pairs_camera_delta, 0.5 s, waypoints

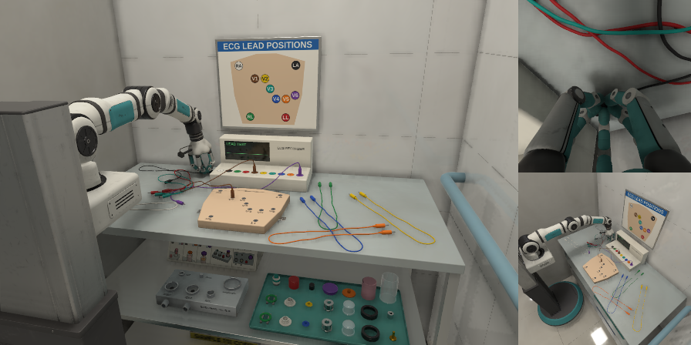R -241 -10 1612, 18 89 42, 12 -44 89, 10, tips 0 -14 144, 12 -4 143, 7 11 143, -8 9 142, -13 -5 143. Base. Camera 570, -3 -94 -35

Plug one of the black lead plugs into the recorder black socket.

position x=-14 y=+17 z=-29 rotation rx=-1.7 ry=+12.1 rz=+12.2 grip=+9 thumb thumb_x=+0 thumb_y=-4 thumb_z=+2 index index_x=+5 index_y=-2 index_z=+3 middle middle_x=+3 middle_y=+4 middle_z=+3 ring ring_x=-2 ring_y=+5 ring_z=+5 little little_x=-5 little_y=-1 little_z=+3 | base forward=+0 left=+0 turn_left=+0.0
